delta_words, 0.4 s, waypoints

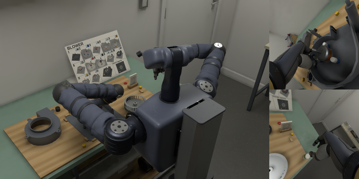R 146 867 1400, -1 100 0, 30 0 95, 12, tips 15 27 124, 15 66 125, 6 44 74, -10 40 66, -22 39 59. L -206 990 1165, -20 96 -21, 95 13 -29, 0, tips 15 -36 124, 16 -55 125, 7 -44 73, -10 -41 65, -22 -39 59. Base. Camera 1050, 1 57 82, 100 -2 0

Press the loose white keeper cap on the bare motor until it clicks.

R away 1 tipaway 0 close 1t500500500i500500500m500500499r500500500l500500500 L right 1 up 1 near 1 tipaway 0 open 1t501497499i501504498m500500499r500500498l501499498 B500500500
